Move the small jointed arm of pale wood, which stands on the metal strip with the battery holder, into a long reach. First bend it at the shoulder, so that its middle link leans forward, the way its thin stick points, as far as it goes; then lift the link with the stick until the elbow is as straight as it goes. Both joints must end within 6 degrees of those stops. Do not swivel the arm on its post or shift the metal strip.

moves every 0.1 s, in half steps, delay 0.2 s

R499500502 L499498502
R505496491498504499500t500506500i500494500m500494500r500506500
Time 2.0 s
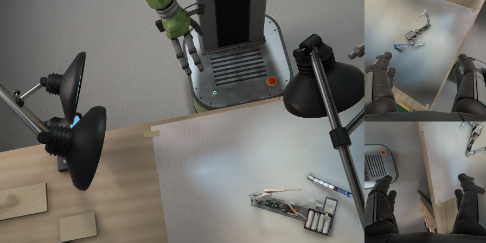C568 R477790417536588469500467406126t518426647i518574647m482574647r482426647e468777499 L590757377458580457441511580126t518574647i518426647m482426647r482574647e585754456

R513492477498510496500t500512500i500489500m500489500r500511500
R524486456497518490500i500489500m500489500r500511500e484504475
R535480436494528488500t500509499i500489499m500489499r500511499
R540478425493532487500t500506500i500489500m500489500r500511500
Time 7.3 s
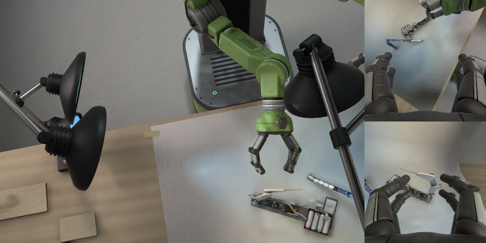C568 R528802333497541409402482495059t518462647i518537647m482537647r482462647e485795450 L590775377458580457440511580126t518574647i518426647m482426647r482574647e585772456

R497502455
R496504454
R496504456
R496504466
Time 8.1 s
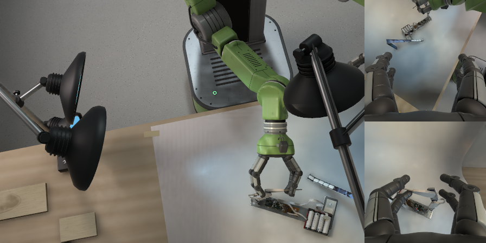C568 R528804318496541409402482496059t518462647i518537647m482537647r482463647e489790440 L590775377458580457440511580126t518574647i518426647m482426647r482574647e585772456

hold
hold
R499500502
R500500503
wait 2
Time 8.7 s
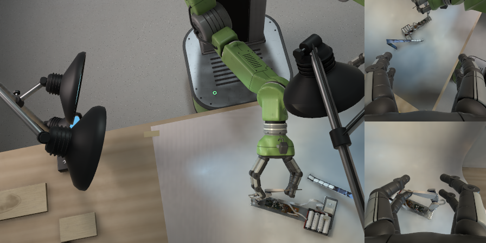C568 R528804318496541409402482496059t518462647i518537647m482537647r482463647e489790440 L590775377458580457440511580126t518574647i518426647m482426647r482574647e585772456

R503498502499500494500
R509498502
R513502503499502504500
R516506502501502518500
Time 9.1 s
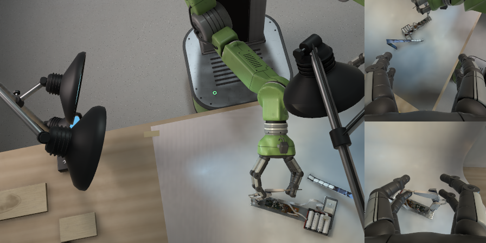C568 R529804318497541409401484496059t518462647i518537647m482537647r482463647e489790440 L590775377458580457440511580126t518574647i518426647m482426647r482574647e585772456

R517512501502500527500
R517514501501500531500
R516516502500500533500
R516516502500500533500
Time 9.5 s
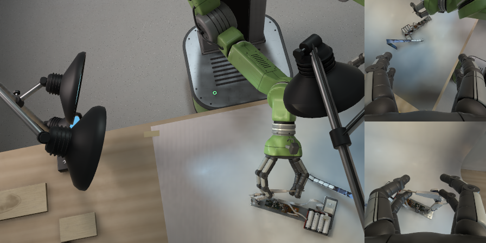C568 R532806318491540409404471496059t518462647i518538647m482538647r482463647e492788438 L590775377458580457440511580126t518574647i518426647m482426647r482574647e585772456

R514518501501500534500
R512518501501500534500
R512520501503500532500
R512520501501500531500
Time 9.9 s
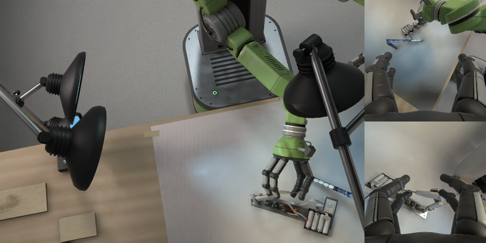C568 R535810318481537409414449496059t518462647i518538647m482538647r482462647e498784436 L590775377458580457440511580126t518574647i518426647m482426647r482574647e585772456

R509518502500500530500
R508516503499498527500
R503512502501500521500
R500506503501500511500
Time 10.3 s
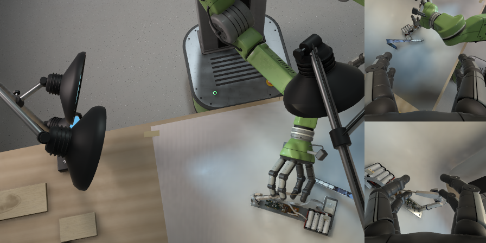C568 R538814318474532409428431496059t518462647i518537647m482538647r482462647e504779433 L590775377458580457440511580126t518574647i518426647m482426647r482574647e585772456

R500500503500500497500
R500494503501500483500
R499488502500500474500
R499486502499500472500
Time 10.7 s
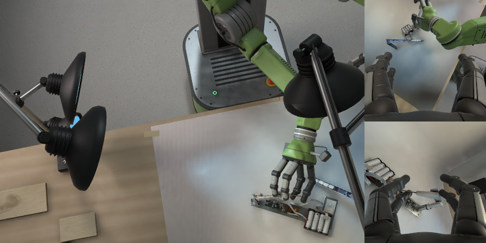C568 R538815318472531409431427496059t518462647i518537647m482538647r482462647e506776431 L590775377458580457440511580126t518574647i518426647m482426647r482574647e585772456

R499488502499500472500
R499488502499500472500
R496486502499500472500
R496486502498500470500
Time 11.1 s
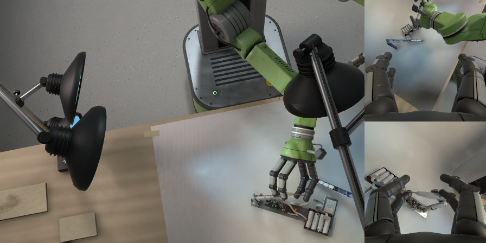C568 R539813318479536409418442496059t518462647i518538647m482538647r482462647e503780433 L590775377458580457441511580126t518574647i518426647m482426647r482574647e585772456

R496486502499500469500
R496488502499500469500
R496486502499500469500
R494488501499500469500
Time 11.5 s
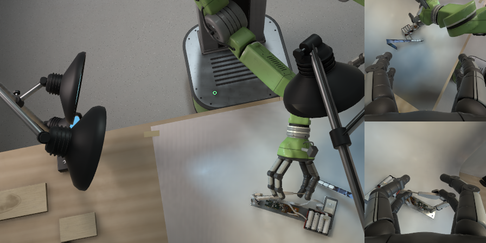C568 R539811318487539409408461496059t518462647i518538647m482538647r482462647e499783435 L590775377458580457441511580126t518574647i518426647m482426647r482574647e585772456

R494488501499500472500
R494488501498500476500
R496492502499500482500
R496494502498500486500
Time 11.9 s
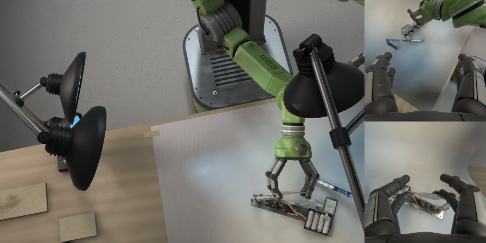C568 R538809318495541409402481497059t518462647i518538647m482538647r482462647e495786437 L590775377458580457441511580126t518574647i518426647m482426647r482574647e585772456

hold
hold
hold
R498498503501498511500
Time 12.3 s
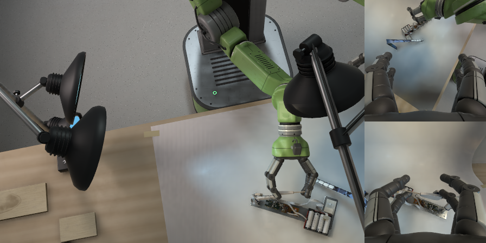C568 R538808318498541409401489497059t518462647i518538647m482538647r482462647e494787438 L590775377458580457440511580126t518574647i518426647m482426647r482574647e585772456

R499498507503498522500
R501494521505498519500
R501488538509500507500
R499474563516500499500
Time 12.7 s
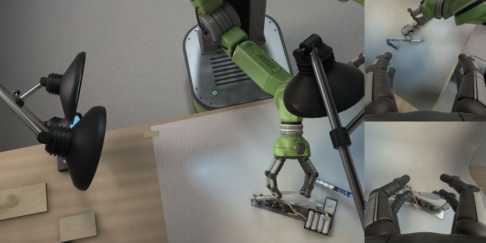C568 R538808318495541409402479495059t518462647i518537647m482538647r482462647e495786437 L590775377458580457440511580126t518574647i518426647m482426647r482574647e585772456

R502460580521500499500t500497500i500503500m500502500r500497500
R502446582524500498500t500492500i500508500m500508500r500492500
R501440574521502499500t500487500i500514500m500514500r500486500
R502444557518502499500t500483500i500517500m500517500r500483500
